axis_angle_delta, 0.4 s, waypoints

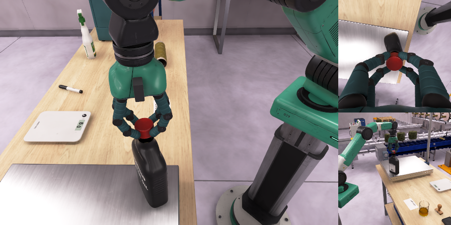R 620 -191 325, 0 0 -100, -82 57 0, 16, tips 19 -16 146, 18 16 146, -18 16 146, -18 -16 146. Camera 791 68 635, -50 -55 -67, -72 69 -2

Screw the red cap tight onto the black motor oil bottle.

position: 0.0 0.0 -2.0; gripper: 0.2; thumb: -0.1 1.3 -0.5; index: 0.0 -1.7 -0.6; middle: 0.0 -1.8 -0.7; ring: 0.0 1.8 -0.7
